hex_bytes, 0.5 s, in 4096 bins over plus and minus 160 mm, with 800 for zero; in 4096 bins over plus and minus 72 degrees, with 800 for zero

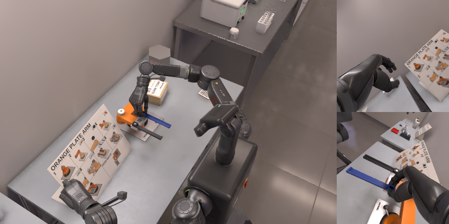R -40 1194 1114, 21 97 -12, -51 1 -86, 14, tips 13 31 124, 21 60 126, 6 60 125, -10 43 56, -22 41 51. L -257 1051 585, -37 85 38, 59 53 -60, 30, tips 15 -24 124, 24 -69 126, 6 -69 125, -10 -40 66, -22 -40 59. Base. Camera 1423, 5 73 69, 100 -7 0

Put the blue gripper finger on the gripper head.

7F5807853800800800FE7800800800800800800800800800800800800800800800800800800800800800B09800800800800800800800800800800800800800800800800800800
